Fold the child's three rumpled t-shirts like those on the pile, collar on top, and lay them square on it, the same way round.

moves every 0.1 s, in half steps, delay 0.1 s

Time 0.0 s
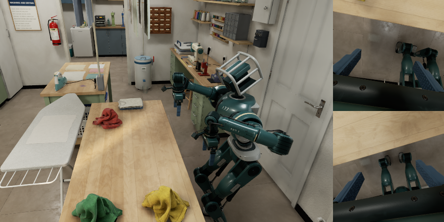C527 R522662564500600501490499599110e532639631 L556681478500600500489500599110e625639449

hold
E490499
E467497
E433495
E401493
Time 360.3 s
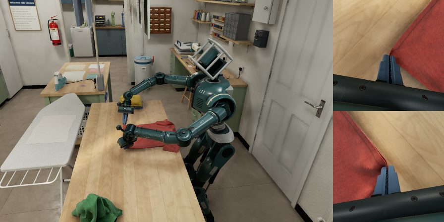C527 R427721620490587451406507532003e492651687 L439719546474587542578492563002e528673509

R468506499497502508500 L460504498501496508500
R465506500496504510500 L456504497501496508500
R467504501496504510500 L458506497500498510500
R470502499499502508500 L464506498501498508500
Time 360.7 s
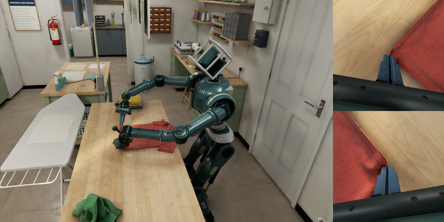C527 R420722620485585449406503534003e491654684 L431720545469585543577496564002e524673515

R476502498499502506500 L470504497501496506500
R484502497 L478502498499498504500
R490502500499502504500 L486502500499498504500
R494500501
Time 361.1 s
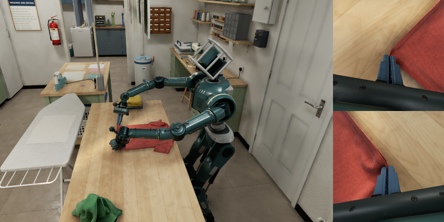C527 R416722620481584449406500535003e491656680 L425721545465583543576499565002e520672521

L498502500
R500500500
hold
R500500500
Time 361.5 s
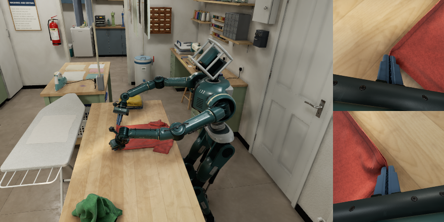C527 R415722620480583448406499535003e491657680 L425721545464583542576500565002e520672522

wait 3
L501506496
L499510494
L499512494500502500500
L499512496
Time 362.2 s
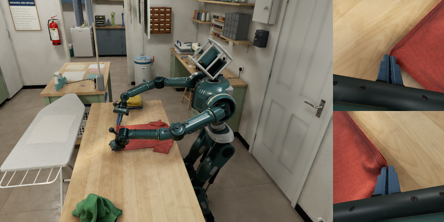C527 R415722620480583448406499535003e491657680 L425723544464583543576500565002e520672522

hold
L498504498
hold
hold
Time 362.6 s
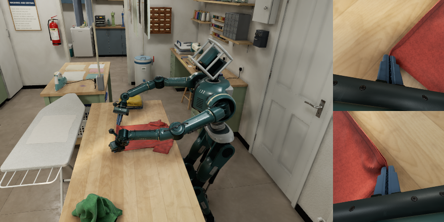C527 R415722620480583448406499535003e491657680 L424724543464583543577500564002e519672524

hold
L500500500500500500528
hold
hold
hold
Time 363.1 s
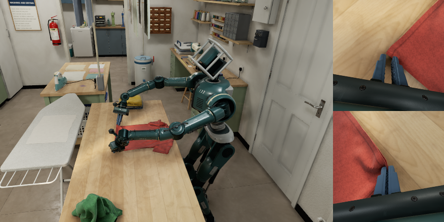C527 R415722620480583448406499535003e491657680 L424724543464583543577500564018e519672524

hold
hold
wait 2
L501494496498500500515
L502486490
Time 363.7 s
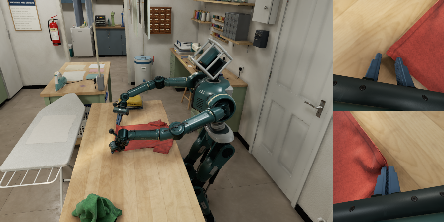C527 R415722620480583448406499535003e491657680 L424724544464583543577500564030e519672524

L505472483500502500500
L511460480500504498500
L523442494498508498500
L536430516496510497500
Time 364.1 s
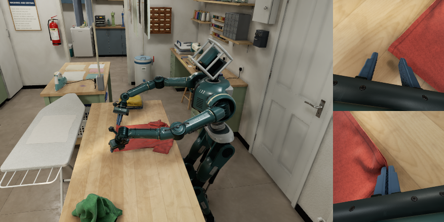C527 R415722620480583448406499535003e491657680 L426717540466584543578500563045e520670521

L549434538496510497500e527486448
L556450552496508497500
L561464563497508495500
L560470568497508495500
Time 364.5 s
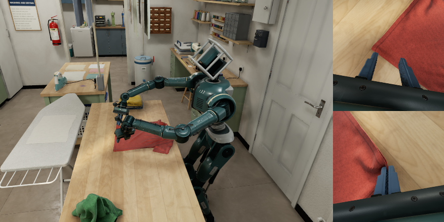C527 R415722620480583448406499535003e491657680 L437704549470585542582501557045e526668510

L560482568497508495500
L560494566497508495500
L560498570497508495500
L555498574494508497500
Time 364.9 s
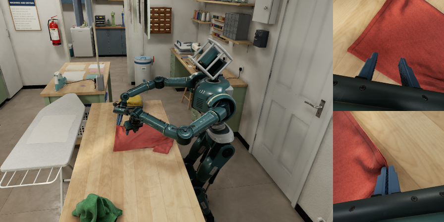C527 R415722620480583448406499535003e491657680 L449701564474587541585500553045e528668507

L552500579494508497500e490496513
L548502581494508497500
L548500581496508497500
L550498581496508497500
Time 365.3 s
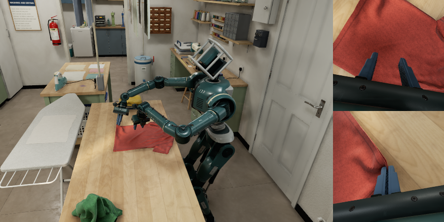C527 R415722620480583448406499535003e491656680 L460701580478590539588500548045e527668509

L550498581494508497500
L547500583494508497500
L543502584496508497500
L541502584496508497500
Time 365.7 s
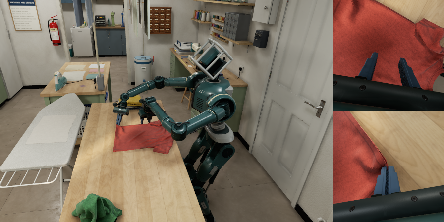C527 R415722620480583448406499535003e491657680 L470701598482591537590500543045e522668516

L543498582494506497500
L546496580494506497500e475486557
L546500578492508497500
L546508576491508494500
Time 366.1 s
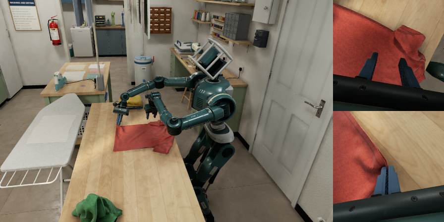C527 R415722620480583448406499535003e491657680 L479700616486593534592500539045e516667528

L543518574491508494500
L539526571490506496500
L533526562490506496500
L526522551492506497500
